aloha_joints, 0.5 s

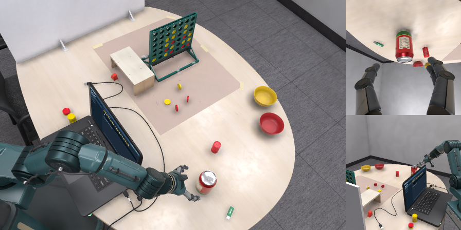R joints 91 3 32 89 47 32 -161, 114 -634 156, 35 -57 -75, 85 53 0, 94, tips 0 -55 123, 10 54 124, -10 54 124. Torso joints 554. Camera -212 -537 1079, 54 0 -84, 15 -98 9
[1.588, 0.045, 0.552, 1.560, 0.826, 0.556, -2.806, 0.89, 0.000, -0.055, 0.123, 0.010, 0.054, 0.124, -0.010, 0.054, 0.124, 0.554]

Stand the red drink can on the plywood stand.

[1.581, 0.036, 0.605, 1.527, 0.849, 0.531, -2.824, 0.87, 0.000, -0.055, 0.122, 0.010, 0.054, 0.123, -0.010, 0.054, 0.123, 0.554]
